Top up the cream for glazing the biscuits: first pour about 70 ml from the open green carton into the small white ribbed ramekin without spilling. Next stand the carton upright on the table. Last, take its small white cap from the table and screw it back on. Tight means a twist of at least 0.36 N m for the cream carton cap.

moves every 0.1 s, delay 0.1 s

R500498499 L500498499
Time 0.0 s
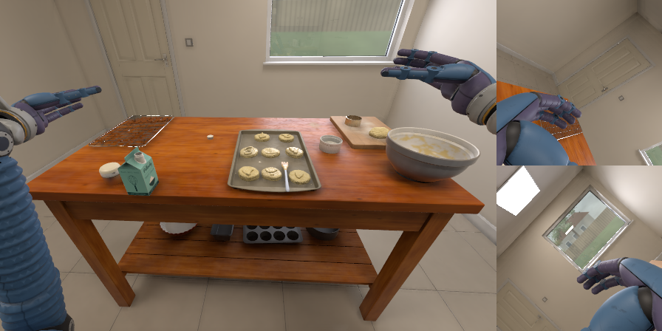C533 R572513361423487563564490576116t515473639i523611642m506611642r489611637e643633281 L401529378551491586583478448116t515527639i523389642m506389642r489389637e378648296

hold
Lr500512501
Lr499550491
Li501500500r500573464
Lr502562437
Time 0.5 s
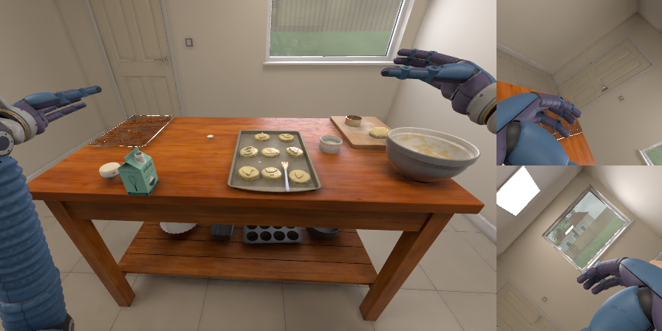C533 R572513361423487563564490576116t515473639i523611642m506611642r489611637e643633281 L401529378551491586583478448116t515527639i523389642m506389642r489423634e378648296

Lr502529445
Lr502506470
Lr501500491
hold
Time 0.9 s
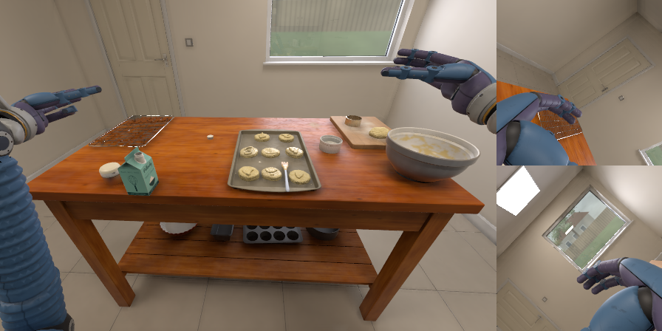C533 R572513361423487563564490576116t515473639i523611642m506611642r489611637e643633281 L401529378551491586583478448116t515527639i524389642m506389642r491469572e378648296

R500496498e494502502 L500496498e509501502
R500489497e485501506 L500489497e524498509
R499480497501500500500e478495508 L500480497501500500500e535491513
R499474497e476489509 L500474498e537484513
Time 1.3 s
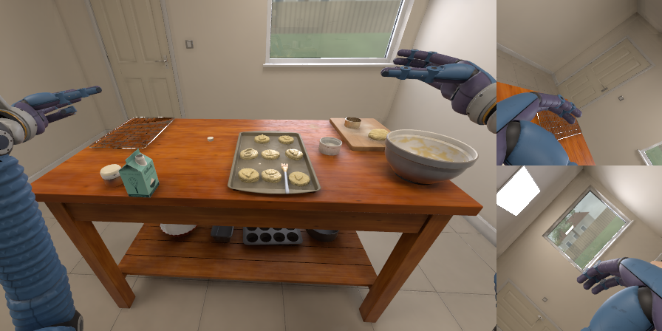C532 R573512363423487562564490576116t515473639i523611642m506611642r489611637e642635285 L402528380551491586583478448116t515527639i524389642m506389642r491469571e383650300

R500470497e478484510 L499471498e535478514
R500472498e481483507 L499472499e531478511
R500476500e484485502 L500476500e526480505
R500478500e485485500 L500478499e524481503
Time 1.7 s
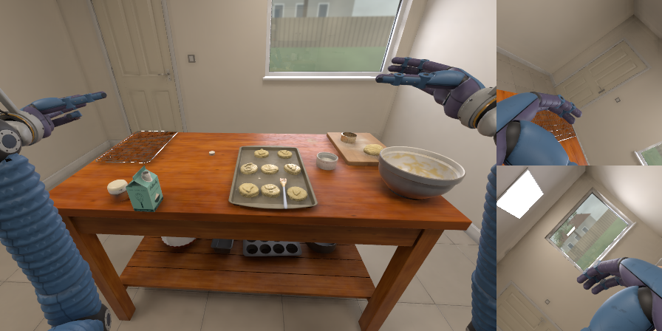C531 R570509365423487563564489576116t515473639i523611642m506611642r489611637e630636293 L399525383551490585583479448116t515527639i524389642m506389642r491469571e394648311

R499479499e486486500 L500478499e523481502
R499479499e486485500 L500478499e522480502
R500479500e486485500 L500479500e522480502
R500479500e486485501 L500480500e524480502
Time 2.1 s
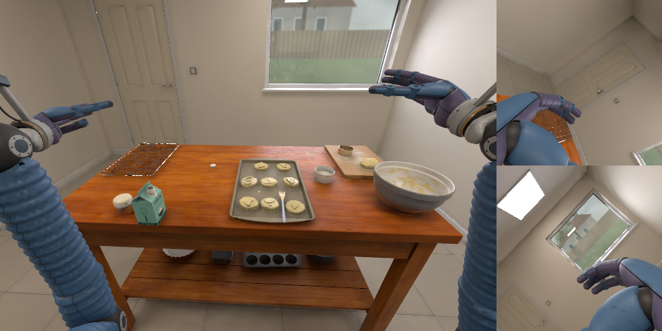C529 R572514368423487562564489576116t515473639i523611642m506611642r489611637e627642296 L401530385551490585583479448116t515527639i524389642m506389642r491469571e405653314

R500480500e484486501 L500481500e527480503
R499483500e482489499 L500484500e529482501
R499490500e482495497 L499490500e529487499
Re486501498 L500497499499500500500e522494500
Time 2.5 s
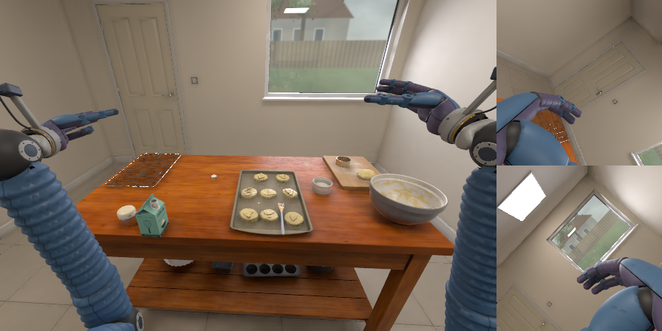C526 R573517372422487562563489577116t515473639i523611642m506611642r489611637e622646301 L402533387550490586583479449116t515527639i524389642m506389642r491469571e417654317

R499500499499500500500 L500500499e511500501
hold
hold
hold
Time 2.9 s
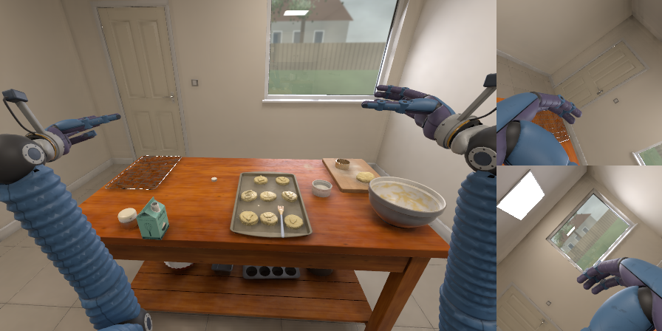C527 R574519374422488562563490577116t515473639i523611642m506611642r489611637e620648302 L403535389550491586583478449116t515527639i524389642m506389642r491469571e423654319

R496499498t500501501i500499500m500499500r500499500
R491503500500500499500m500499500r500496500
R483509502500499498500t500507503i500496501m500498500 L499498499
R475514503499498498500t500501500i500497500m500497500
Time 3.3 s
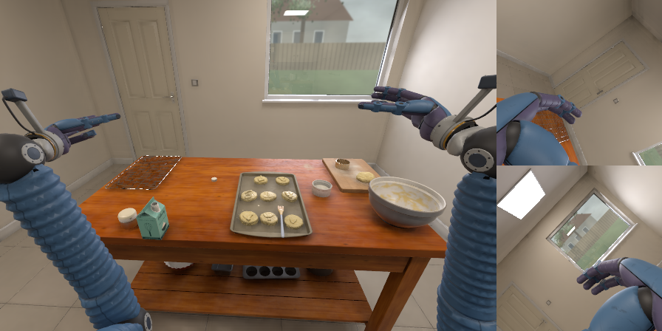C527 R572520374422488562563490577116t515476640i523610642m506610642r489609637e619648302 L403535389550491586583478449116t515527639i524389642m506389642r491469571e423654319

R466519504498498498500m500497500
R459523505498498497500
R454526505498498496500
R453527505498497496500t500499500
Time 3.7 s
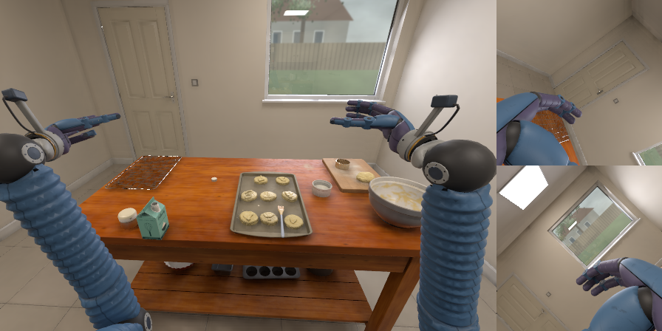C527 R557530376420493560560489579115t515477640i523607642m506607642r490608637e612653301 L403535389550491586583478449116t515527639i524389642m506389642r491469571e423654319

R453528506498497496500e478515493
R454528506498497496500
R455528506498497496500
R454528506498497496500
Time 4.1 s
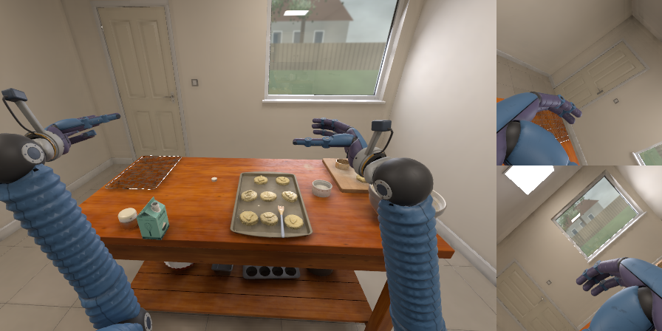C526 R540543382418499557556488582116t515476640i523607642m506607642r490608637e605660301 L406535392550491586583478449116t515527639i524389642m506389642r491469571e426654322

R454528506497498496500e477512494
R454528506497498496500e483509495
R455528506498497496500e500502498
R455528506498497496500e500501499
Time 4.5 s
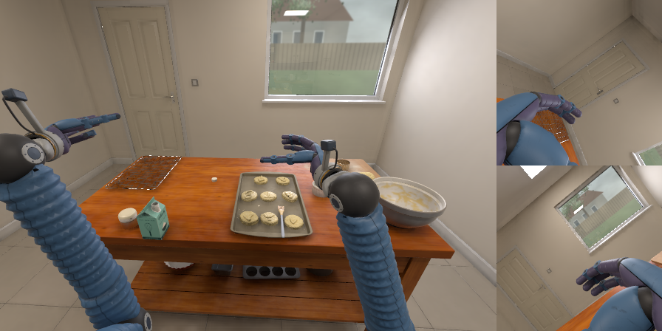C526 R520556385416506554553488584116t515476640i523607642m506607642r490608637e595665298 L406535392550491586583478449116t515527639i524389642m506389642r491469571e426654322

R456528506498497496500e493502500
R455527506498497496500e499497503
R455528506498497496500e498497505
R455527506498498496500e499494508
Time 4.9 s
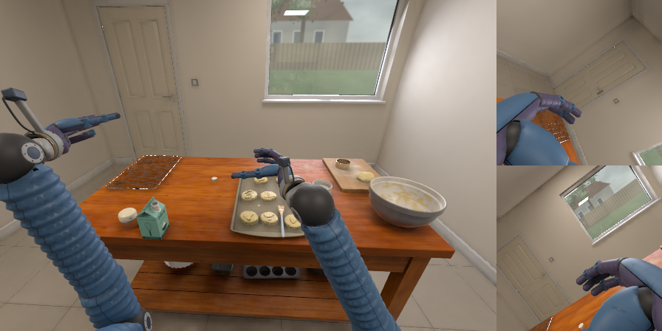C526 R501568388414512550549487586116t515476640i523607642m506607642r490608637e594665299 L406535392550491586583478449116t515527639i524389642m506389642r491469571e426654322

R455528506497498496500e498493510
R455527506497497496500e494493510
R455528506497497496500e497491513
R456529506498497496500e496490515
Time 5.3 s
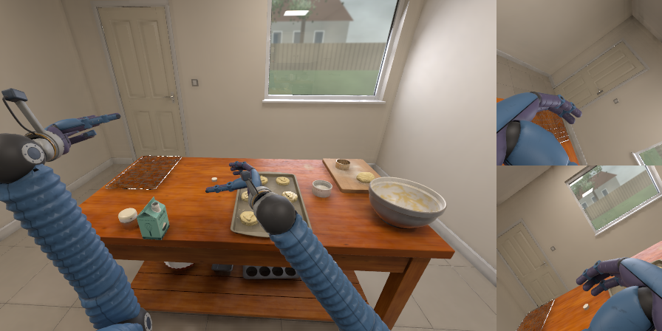C526 R481582390414519547545488589116t515476640i523607642m506607642r489608637e592663302 L406535392550491586583478449116t515527639i524389642m506389642r491469571e426654322

R458529506498497496500e500486518
R459530505498497496500e494490514
R463529505498498497500e486497507
R466530503498498497500e481504501
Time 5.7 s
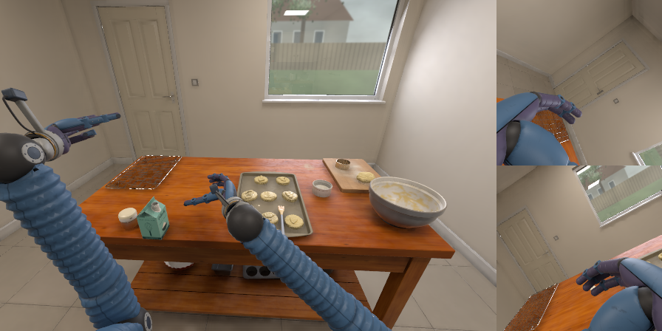C526 R463595393413525543541488590116t515476640i523607642m506607642r489608637e591658309 L406535392550491586583478449116t515527639i524389642m506389642r491469571e426654322

R469530503498498497500e481505498
R472531503498498497500e483505497
R476529502498498497500e486505497
R480526501499498497500e488505497
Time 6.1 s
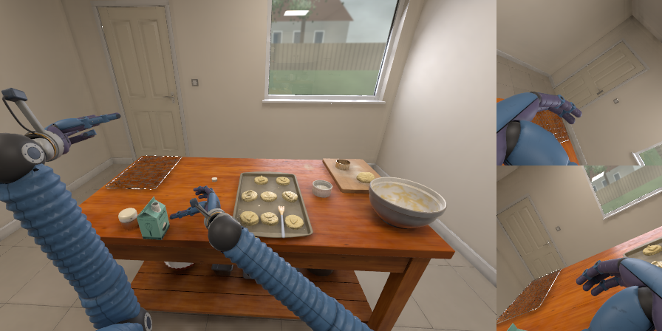C526 R450609395413530539538489592116t515476640i523607642m506607642r489608637e583660308 L406535392550491586583478449116t515527639i524389642m506389642r491469571e427654322

R487518500e492503498
R492510500e495502498
R497503499e497501499
Re498500500
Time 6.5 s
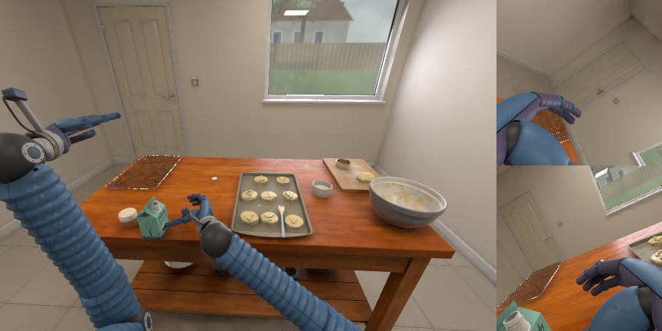C526 R445616395413532538537489592116t515476640i523607642m506607642r489608637e580662307 L406535392550491586583478449116t515527639i524389642m506389642r491469571e427654322

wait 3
R501497499
R502496498
R502496498
hold
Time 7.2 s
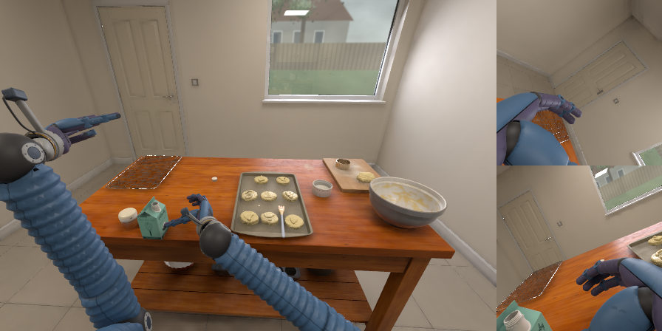C526 R445616395413532538537489592116t515476640i523607642m506607642r489608637e579662307 L406535392550491586583478449116t515527639i524389642m506389642r491469571e427654322

hold
R497499499
R493501499500499500500
R486505498
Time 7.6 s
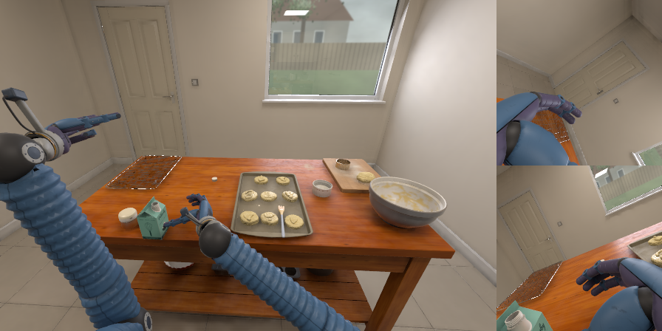C526 R444616395413532538536489592116t515476640i523607642m506607642r489608637e579662307 L406535392550491586583478449116t515527639i524389642m506389642r491469571e427654322

R480509498t500504501i500499500m500498500r500498500
R472512498500499500500i500499500m500499500r500496500e477502499
R468514499t500508502i500497500m500498500e475501500
R470514501t500501500i500499500r500499500e474501499
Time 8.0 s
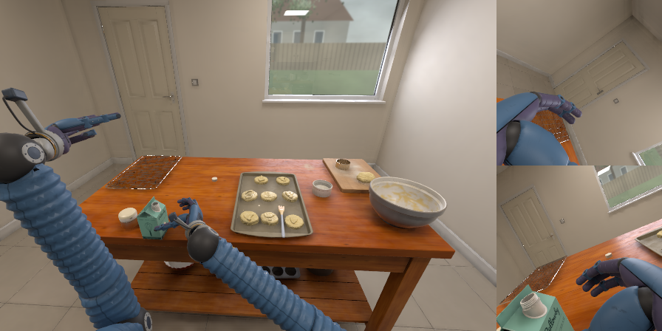C526 R434621395413533537535489593111t515480641i523606642m506606642r490605637e572663306 L406535392550491586583478449116t515527639i524389642m506389642r491469571e427654322

R473513501t500501500i500496500m500495500r500498500e475502497
R478510500t500502500i500495500m500495500r500495500e479501498
R483508500t500503500m500495500e483501499
R488506500t500501500i500499500m500499500e490498503
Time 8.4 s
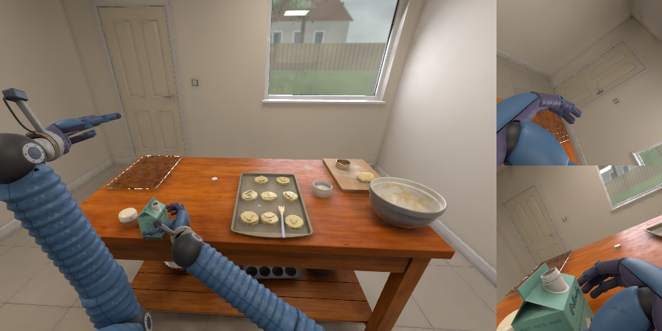C526 R423627395413533536535489593103t515484641i523601642m506601642r490601637e563664305 L406535392550491586583478449116t515527639i524389642m506389642r491469571e427654322

R492503500t500506501i500497500m500498500e496495506
R496500500t499500500i500499500e499495506
R499499499t500503501i500498500
Rt500498499m500499500
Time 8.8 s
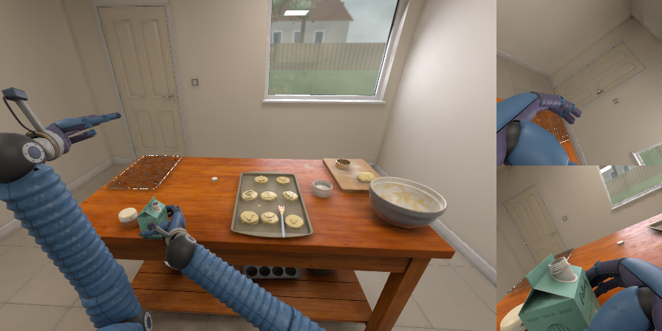C526 R420629396413532537535489593097t515487642i523599642m506599642r490599637e561662307 L406535392550491586583478449116t515527639i524389642m506389642r491469571e427654322

Ri500498500m500498500r500498500
Rt500501501i500495500m500495500r500495500
Rt500504502i500492500m500492500r500492500
Rt500510500i500490500m500490500r500490500
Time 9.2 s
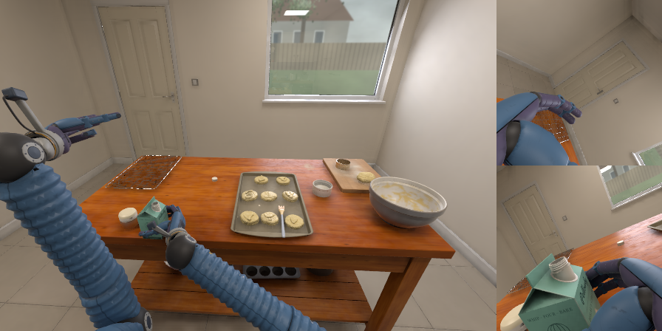C526 R420629396413533537535489593094t515486642i523595642m506595642r490596637e561662307 L406535392550491586583478449116t515527639i524389642m506389642r491469571e427654322

Rt500512500i500490500m500489500r500489500
Rt500509500i500489500m500489500r500489500
Ri500502500m500489500r500502500
Rt500501500i501500500m500501500r499500500
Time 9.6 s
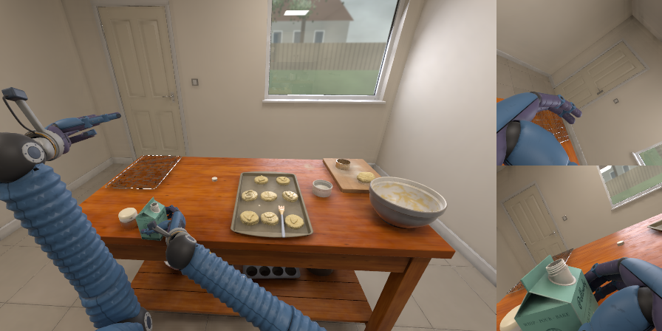C526 R420629396413532537535489593073t515495646i523583642m506582642r490583637e561662307 L406535392550491586583478449116t515527639i524389642m506389642r491469571e427654322

Rt501512502i500494499m500499499r500499500
Rt501524504i499483498m500493498
R501497499t501534501i498478496m500488497r501495499
R501493499m500488497r500494499
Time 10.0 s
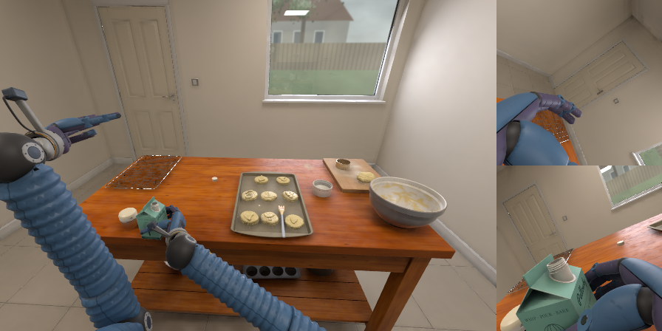C526 R420629396413532537535489593076t515495643i523586642m506586643r489587638e561662307 L406535392550491586583478449116t515527639i524389642m506389642r491469571e427654322

R501487499t501532502r500494499
R501478499t501528502i498474496m500484496r500493499e498491511
R501472499m500484497e503483520
R501474498500500500500e506480522
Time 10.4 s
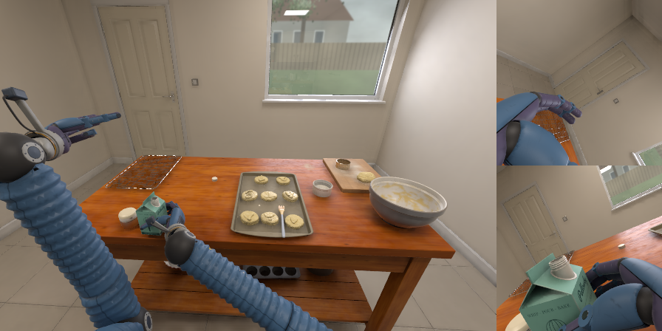C526 R420623396413532537535489593076t516497642i522589642m506588643r489589637e560661309 L406535391550491586583478449116t515527639i524389642m506389642r491469571e427654322

R501481499e506483518
R501490499e503491510
hold
Rt499528502
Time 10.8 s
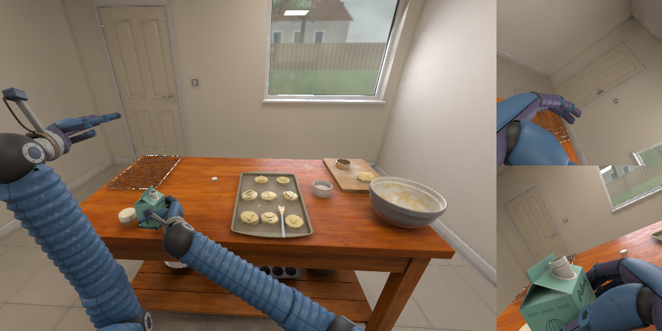C526 R420618396413533537535490593076t516497642i522589642m505588643r489589637e562655316 L406535391550491586583478449116t515527639i524389642m506389642r491469571e427654322

hold
hold
R504494500500501500500
R508490501499502501500
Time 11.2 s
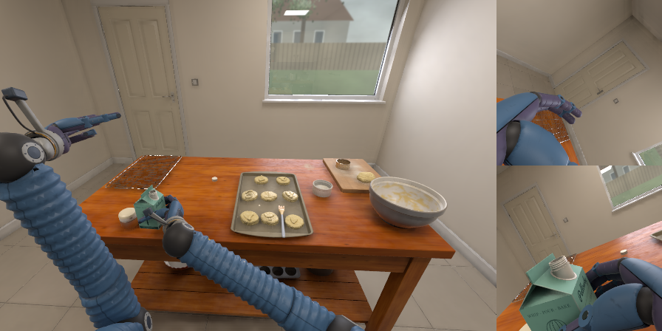C526 R420617396413533537535490593076t515498642i522589642m505588643r489589637e563655316 L406535391550491586583478449116t515527639i524389642m506389642r491469571e427654322

R514483503498505502500
R522479506497507503500e501499501
R533479511497509504500e507500500
R544485516496511504500e512503497
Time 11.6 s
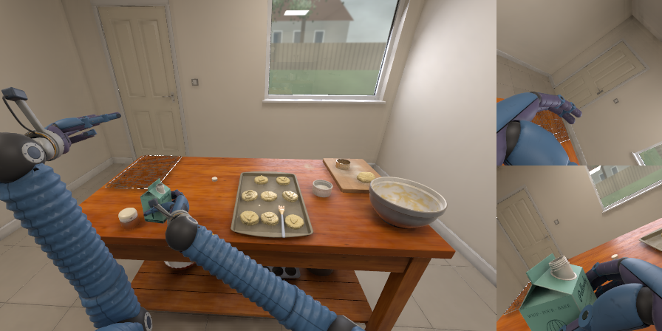C526 R427611398415531542543494590076t515498642i522589642m505588643r489589637e563655316 L406535391550491586583478449116t515527639i524389642m506389642r491469571e427654322

R549491518496512504500e515506494
R551495519496511504500e517506493
R552497520496511505500e517506492
R552498520496512505500e516506493
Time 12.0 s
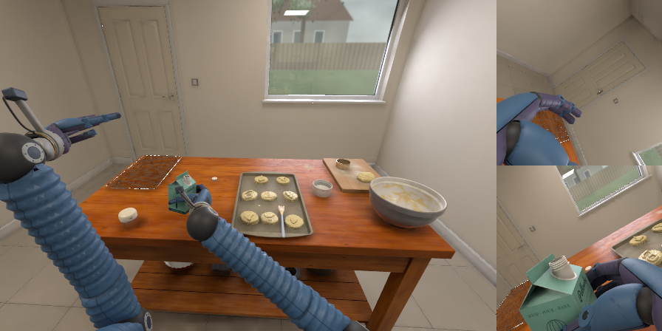C526 R447608407421529554557502582076t515498642i522589642m505588643r489589637e569656314 L406535391550491586583478449116t515527639i524389642m506389642r491469571e427654322

R552497520496512504500e515504494
R551497519496512504500e514503495
R552497520496511504500t500529502m501483496e524495503
R552498520496511504500e531489508
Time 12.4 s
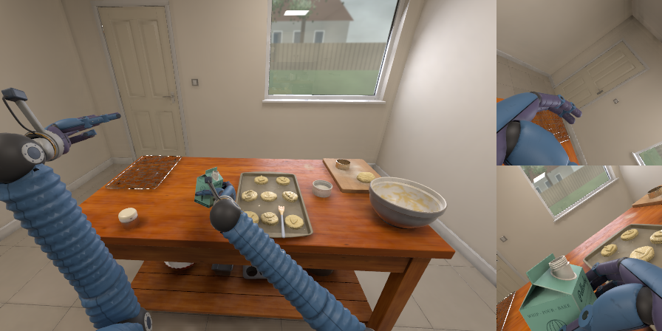C526 R469608416429528564569511571076t515498642i522589642m505588643r489589637e576659311 L406535391550491586583478449116t515527639i524389642m506389642r491469571e427654322

R553496520496512504500e526490506
R551496519495512505500e517495501
R550497519495511505500e512498499
R551497520496511504500e511498499
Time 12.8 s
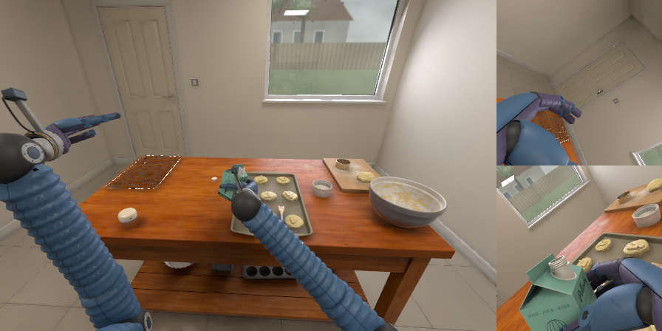C526 R491608426438528573579521558076t515498642i522589642m506588643r489589637e587655312 L406535391550491586583478449116t515527639i524389642m506389642r491469571e426654322

R552496520496512504500e510497500
R552496520496512504500e509496501
R551497520496512504500e509496502
R551497520496512504500e508495503
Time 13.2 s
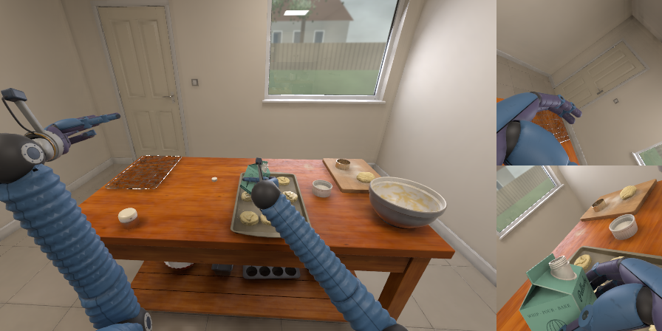C526 R513608435449530581585529543076t515498642i522589642m506588643r489589637e592655312 L406535391550491586583478449116t515527639i524389642m506389642r491469571e426654322

R551496520495512504500e508494504
R551495520495511504500e507493505
R551497520495511505500e507493505
R551497520495511507500e506493506
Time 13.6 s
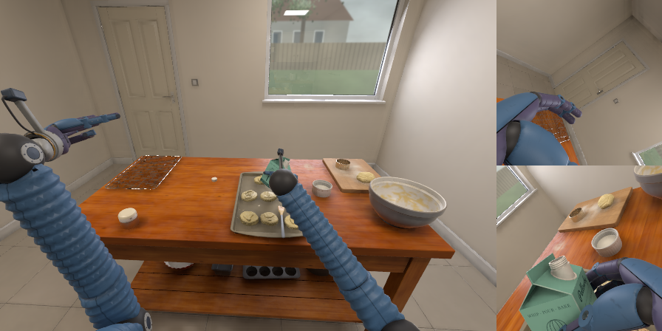C526 R534607444461533586589537527076t515498642i522589642m506588643r489589637e595652314 L406535391550491586583478449116t515527639i524389642m506389642r491469571e426654322

R549496520495510510500t500530502m500483496r501493499e503493506
R546497518494508512500e501493506
R538497514494505514500e498494506
R530498511494503515500e496496505
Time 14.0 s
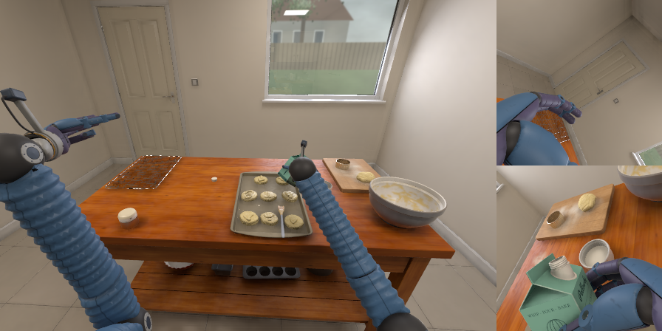C526 R554607453467535588585552512076t515498642i522589642m506589643r489590637e597649316 L406535391550491586583478449116t515527639i524389642m506389642r491469571e426654321

R524498508494502516500e494497505
R520498507495501516500e494497505
R518498507495500516500e494498505
R517498506495500516500e494497505
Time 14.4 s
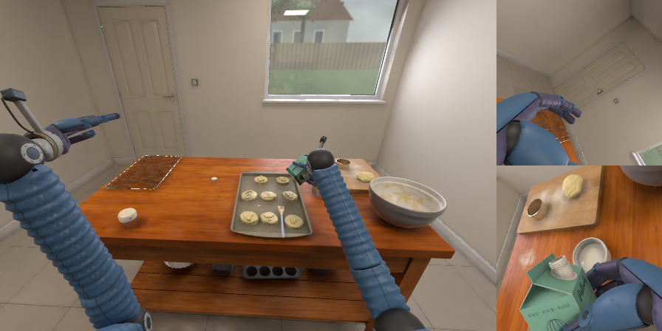C526 R564607457460533585570571505076t515498642i522589642m506589643r489590637e596648317 L406535391550491586583478449116t515527639i524389642m506389642r491469571e426654321

R516498505496500514500
R513497504497500512500
R509498503498500508500t501529505i499471496m500481497r500495500
R506498502498500505500t501531505
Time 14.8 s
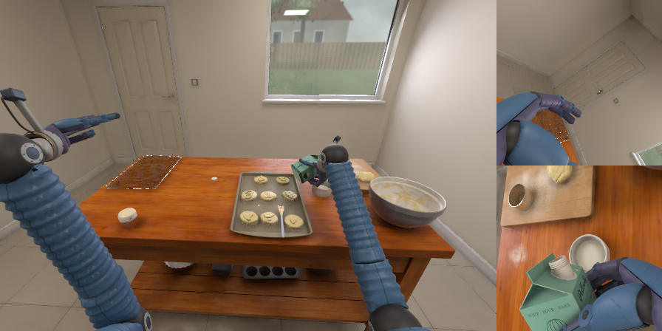C526 R569607459454530584555583501076t515498642i522589642m506589643r489590637e593647319 L406535391550491586583478449116t515527639i524389642m506389642r491469571e426654321

hold
Rt501531502r500495500
hold
hold
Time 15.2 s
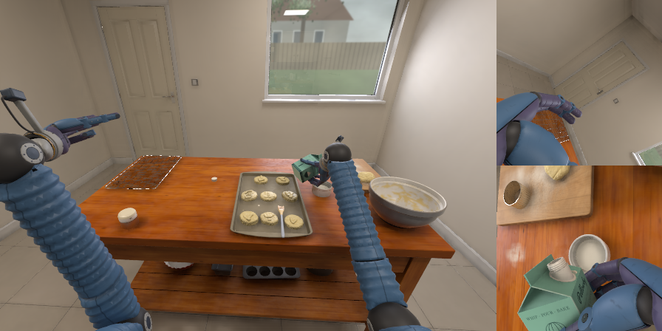C526 R570607460453530583553585500073t515499645i523587643m506586643r489588638e593646320 L406535391550491586583478449116t515527639i524389642m506389642r491469571e426654321

hold
hold
hold
hold
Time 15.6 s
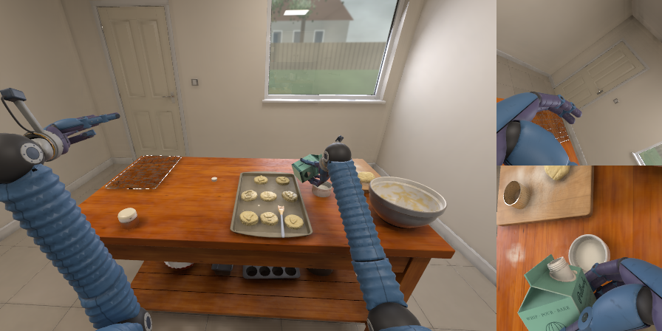C526 R570607460453530583553585500074t515498644i523587643m506586643r489588638e593646320 L406535391550491586583478449116t515527639i524389642m506389642r491469571e426654321

hold
hold
hold
hold
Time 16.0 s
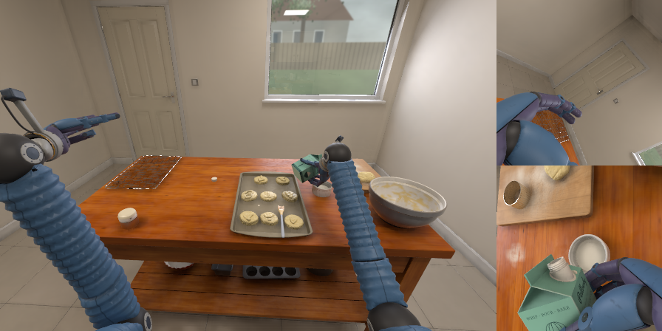C526 R570607460453530583553585500074t515498644i523587643m506586643r489588638e593646320 L406535391550491586583478449116t515527639i524389642m506389642r491469571e426654321

hold
hold
hold
hold
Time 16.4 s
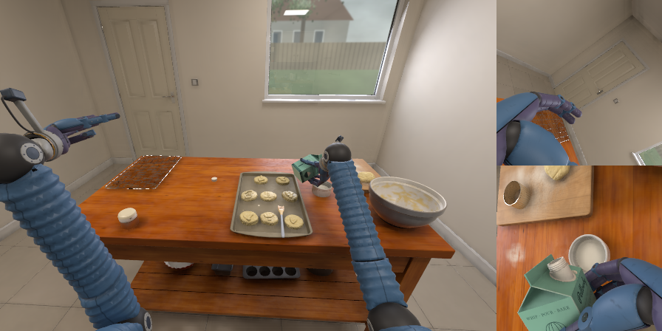C526 R570607460453530583553585500074t515498644i523587643m506586643r489588638e593646320 L406535391550491586583478449116t515527639i524389642m506389642r491469571e426654321

R500499498500500502500
R500502498499501504500
R499506498498501506500
R498509498497501508500
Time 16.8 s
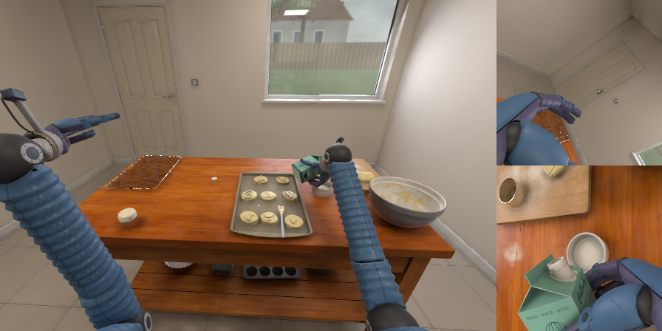C526 R570609459452529583550587498074t515498644i523587643m506586643r489588638e592647319 L406535391550491586583478449116t515527639i524389642m506389642r491469571e426654321

R499509497496500509500
R498507497496500509500
R500504498497500507500
R500501499498500506500
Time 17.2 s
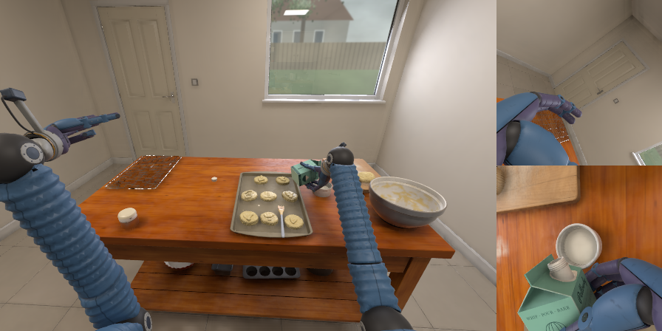C526 R569613459449527582538592493074t515498644i523587643m506587643r489588638e588649319 L406535391550491586583478449116t515527639i524389642m506389642r491469571e426654321

R501499499499500504500
R501499499499500503500
hold
R500498499500500501500
